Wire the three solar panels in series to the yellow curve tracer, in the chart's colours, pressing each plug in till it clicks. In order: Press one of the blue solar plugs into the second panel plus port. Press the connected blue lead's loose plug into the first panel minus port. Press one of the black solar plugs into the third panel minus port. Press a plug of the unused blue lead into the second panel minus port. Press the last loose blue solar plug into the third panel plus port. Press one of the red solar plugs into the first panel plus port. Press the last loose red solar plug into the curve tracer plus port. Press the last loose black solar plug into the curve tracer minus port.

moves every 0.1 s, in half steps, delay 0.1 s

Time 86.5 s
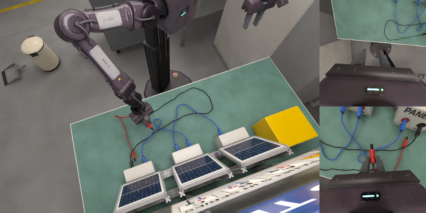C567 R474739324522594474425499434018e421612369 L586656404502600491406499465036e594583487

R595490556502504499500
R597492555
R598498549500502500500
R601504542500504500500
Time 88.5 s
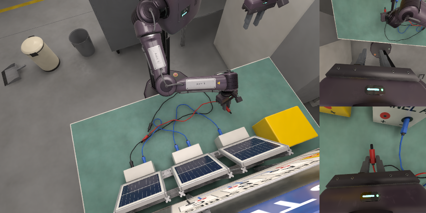C567 R581753350518594471418499443018e494683352 L587656404502600490406499465036e593583487

hold
hold
hold
hold
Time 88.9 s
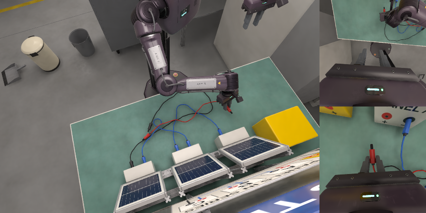C567 R582754350519594471418499443018e495683353 L586656404502600490406499465036e594583488

hold
hold
hold
hold
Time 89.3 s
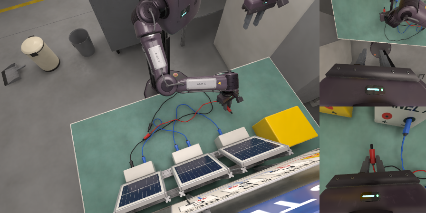C567 R582754350519594472418499443018e495683353 L586656404502600490406499465036e594583488

B501502497
B505512485
B510525468
B515538453
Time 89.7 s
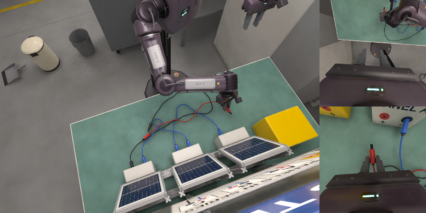C567 R581754349519594471417500444018e495683354 L586656403502600490406499467036e596583487

B518545444
B519546443
B517540450
B512529462
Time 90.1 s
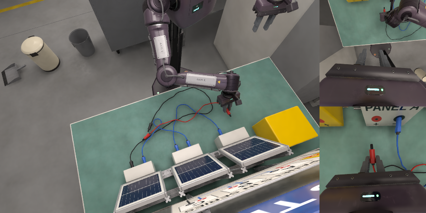C567 R581754346513594468408499460018e496683364 L597656399500599490401498484036e616583479

B506514479
hold
hold
hold
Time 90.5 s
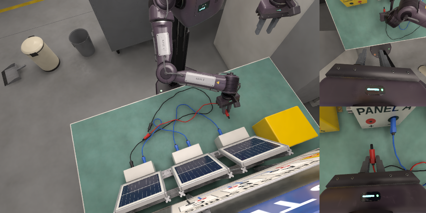C567 R579754344511594468406499465018e495683368 L596656395500600490401499490036e624583474

hold
hold
hold
hold
